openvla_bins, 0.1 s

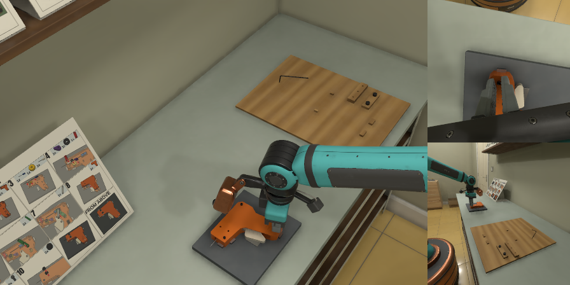R 154 199 1191, 4 68 73, -26 71 -65, 10. Camera 1060, -4 -69 -73

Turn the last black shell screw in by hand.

128 128 128 127 99 97 24
